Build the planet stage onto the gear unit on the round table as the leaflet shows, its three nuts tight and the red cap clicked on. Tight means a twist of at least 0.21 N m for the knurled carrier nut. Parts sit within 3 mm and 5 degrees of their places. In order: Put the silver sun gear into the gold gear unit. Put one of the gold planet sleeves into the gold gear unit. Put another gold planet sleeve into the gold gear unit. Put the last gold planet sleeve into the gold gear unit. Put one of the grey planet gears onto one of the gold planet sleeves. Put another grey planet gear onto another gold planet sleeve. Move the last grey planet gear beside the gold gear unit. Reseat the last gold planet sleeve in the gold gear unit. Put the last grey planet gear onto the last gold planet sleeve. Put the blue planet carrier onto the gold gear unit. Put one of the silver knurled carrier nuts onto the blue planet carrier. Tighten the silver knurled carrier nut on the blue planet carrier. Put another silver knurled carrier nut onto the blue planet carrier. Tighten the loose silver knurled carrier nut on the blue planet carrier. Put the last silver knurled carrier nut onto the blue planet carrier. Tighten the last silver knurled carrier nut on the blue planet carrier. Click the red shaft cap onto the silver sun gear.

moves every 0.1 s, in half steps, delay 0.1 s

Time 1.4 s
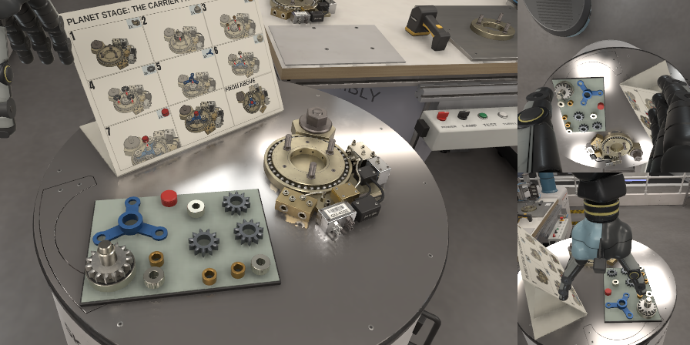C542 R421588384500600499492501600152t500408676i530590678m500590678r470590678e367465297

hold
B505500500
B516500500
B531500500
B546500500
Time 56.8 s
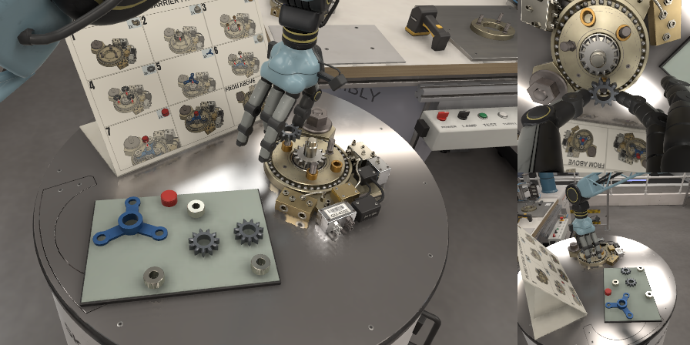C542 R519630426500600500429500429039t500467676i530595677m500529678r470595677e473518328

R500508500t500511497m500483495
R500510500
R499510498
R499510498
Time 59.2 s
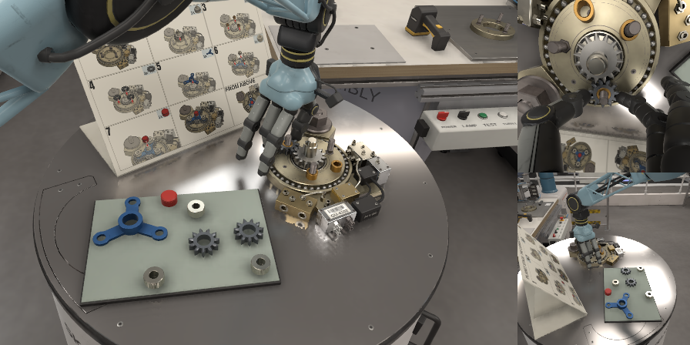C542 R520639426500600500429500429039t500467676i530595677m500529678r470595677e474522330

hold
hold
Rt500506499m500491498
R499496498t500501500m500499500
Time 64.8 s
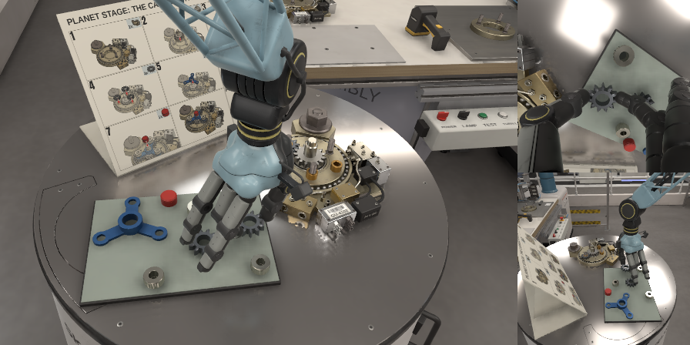C542 R503636369499600499421499439039t500466675i530607671m500528677r470601674e462489294

R541452550500528500500t500515496m500479493
R555458567502538499500
R562470579502542499500
R566482581502544499500m500478493r500498500
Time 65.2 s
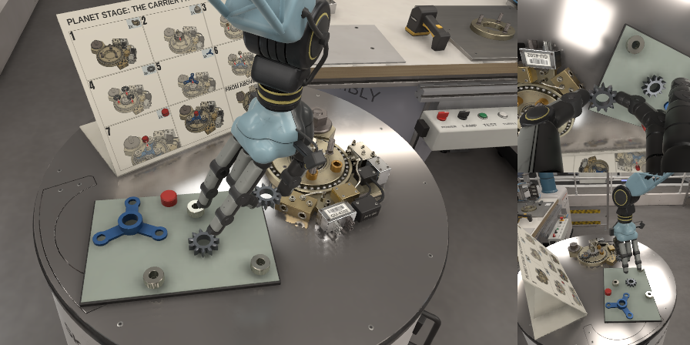C542 R510627378499600500411499454039t500466675i530608671m500528677r470598675e462490298

R569490581502546499500
R566498581501546497500r500498501
R558506572501540497500
R549514559501532497500
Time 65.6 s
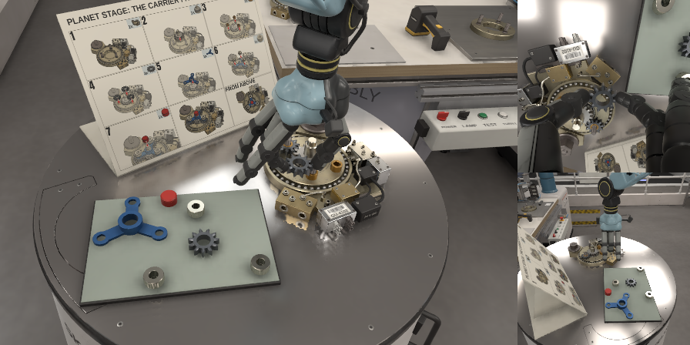C542 R524624395499600500401499485038t500466675i530608671m500528677r470596676e467500310

R532522536502522499500
R517526518
R503518505
R500506500501500497500
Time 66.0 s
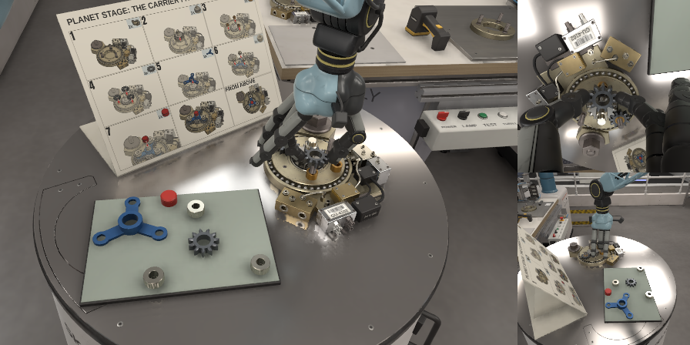C542 R531629404499600500400499501038t500466675i530608671m500528677r470595676e471509319

hold
hold
Rt500514496m500479493r500499500
R500500500502504499500
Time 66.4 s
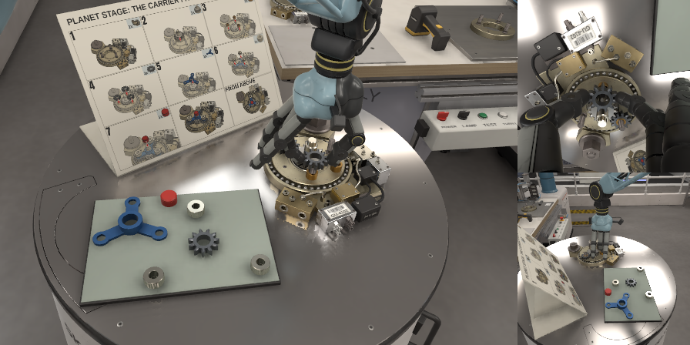C542 R531630404500600500400500501039t500466675i530608671m500528677r470595676e471509319

R498502501502506499500
R498506501
R498508501500502500500
R499510498
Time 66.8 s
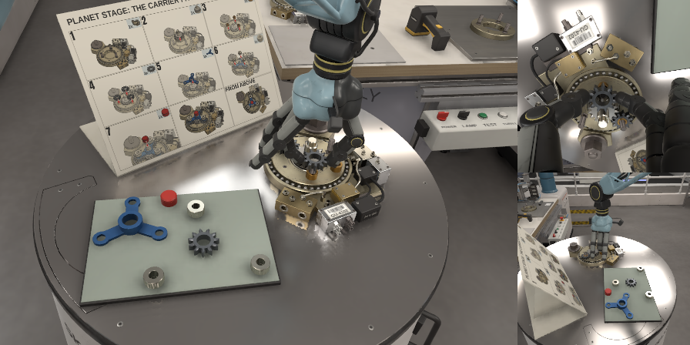C542 R531631404501600500400501504039t500466675i530608671m500528677r470594677e471508319

R499510498
R499512498
R500512500
R500512500
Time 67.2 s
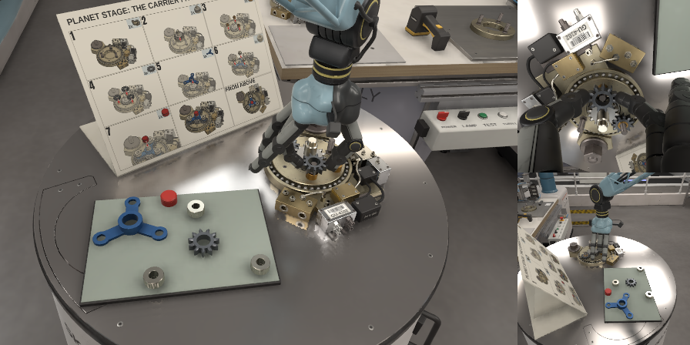C542 R531633404501600500400500505039t500466675i530608671m500528677r470594677e471509320

R500510500
R499508498
R500506500
R500504500
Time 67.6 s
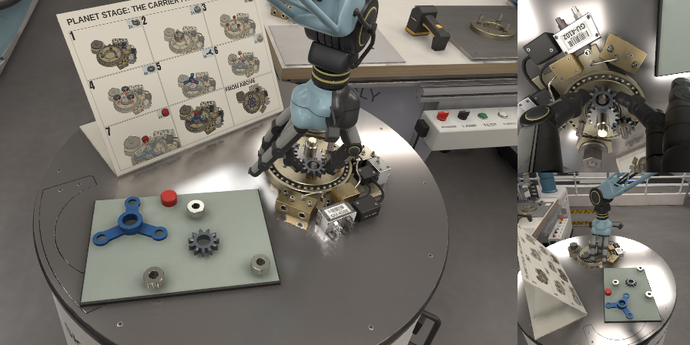C542 R531635404500600500400500505039t500466675i530608671m500528677r470594677e472510320

R500504500
R499506498
R500508500
R500508500
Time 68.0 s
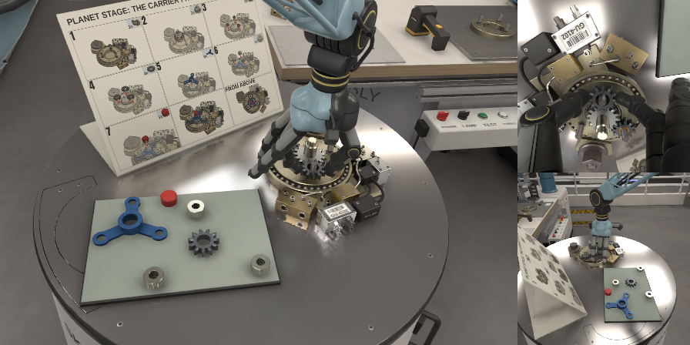C542 R531637404500600500400500505039t500466675i530608671m500528677r470594677e472511320

R500508500
R499508498
R500508500
R500508500
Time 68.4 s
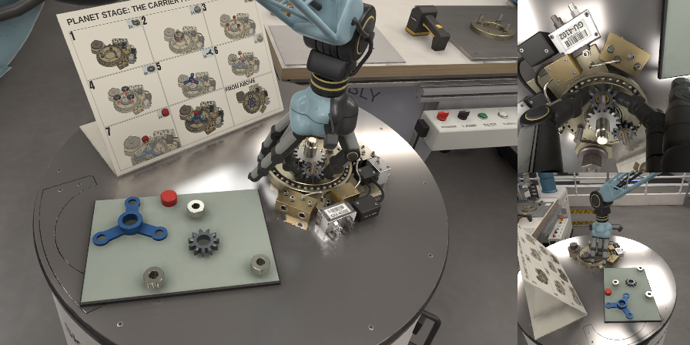C542 R531639404501600500400500505039t500466675i530608671m500528677r470594677e473512321

R500508500
R500498500
hold
hold
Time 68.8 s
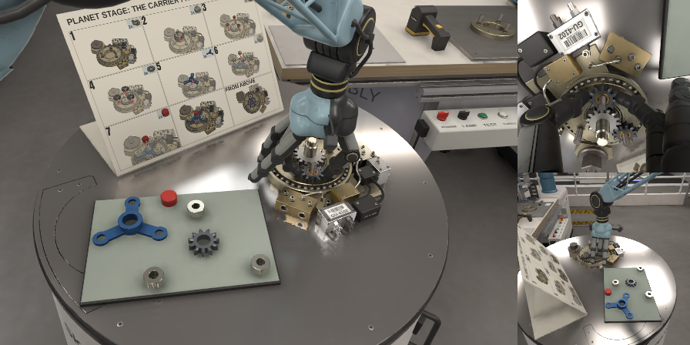C542 R531639404500600500400500505038t500466675i530608671m500528677r470594677e473512321

hold
hold
hold
Rt500511498m500484495
R499496498t500504499m500494498
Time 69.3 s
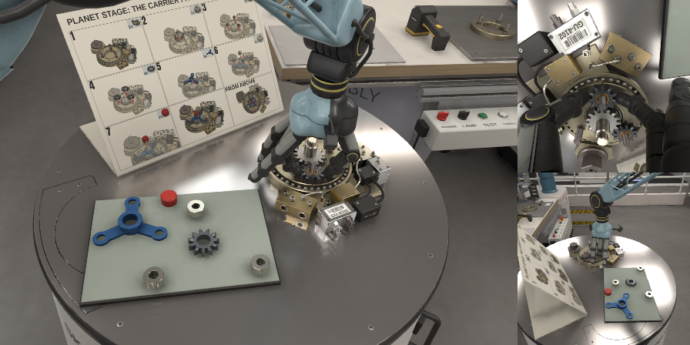C542 R531639404500600500400500505039t500466675i530608671m500528677r470594677e473512321

R499494498t500499500m500501500
R500488500
R500470500t500499500
R494454494500498500500m500501500
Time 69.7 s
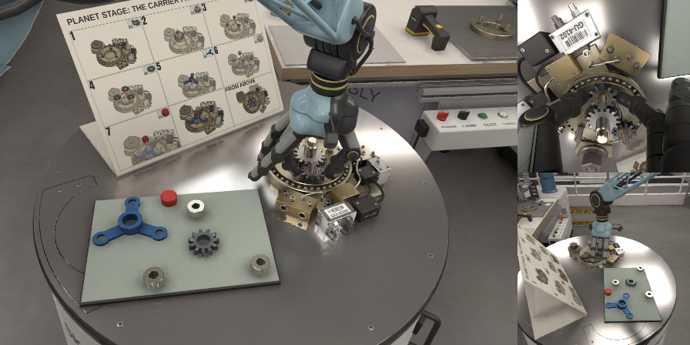C542 R531637404501600500400501505042t500465676i530608671m500529677r470594677e473512320

R466454470500492500500t500496500i500506496m500505500r500511494
R434468445498486501500t500494500i500511491m500508500r500519489
R416480429500480500500t500496500i500509493r500520488
R410488423500478500500r500518488
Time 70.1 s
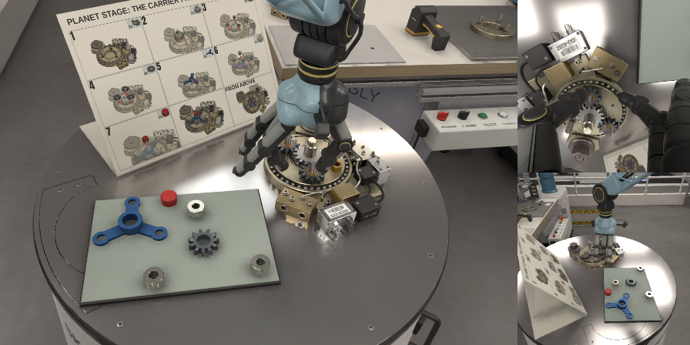C542 R522629397501600500400501498050t500461676i530612667m500535677r470607669e468503315

R409496422498478501500i500513489r500513491
R408500424499480503500i500511491r500509493
R409504426499480503500i500510491
R408508424499480503500i500505496m500501501
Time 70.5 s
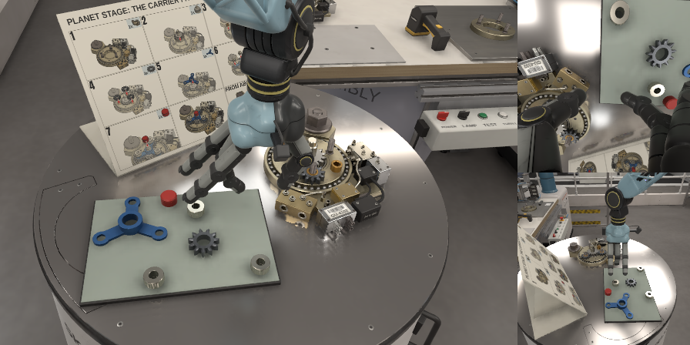C542 R504629382501600501402501483054t500460676i530620661m500537677r470623658e458489303

R411512425498478501500i500505496r500503497
R417518430498480501500
R439528449498486501500i500502498
R463534470499492503500
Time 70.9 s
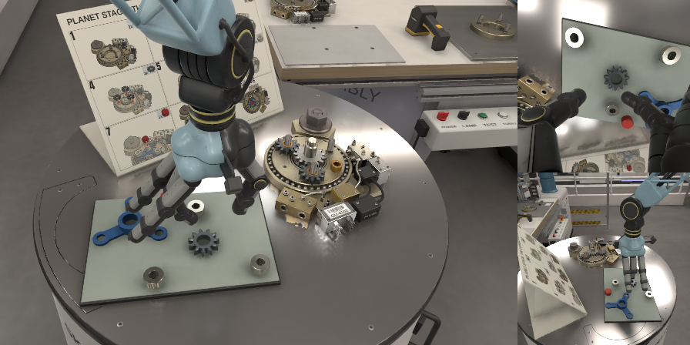C542 R486631367501600501405502468055t500460676i530624658m500538678r470622659e449480295

R485524488i500502498
R495510496
R499500498498500501500
hold
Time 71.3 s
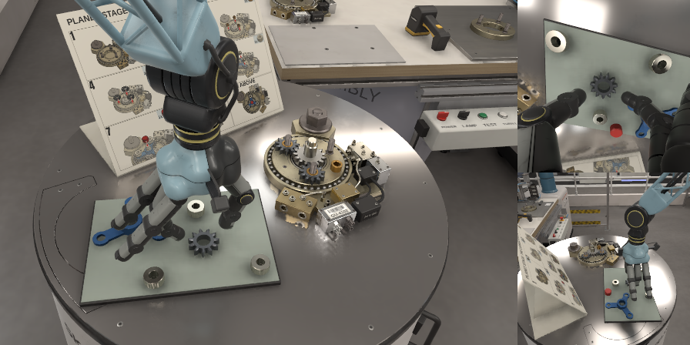C542 R483635364500600501406501466055t500460676i530623659m500538678r470622659e449479294

hold
R502510499
R502522499499500503500
R502528499
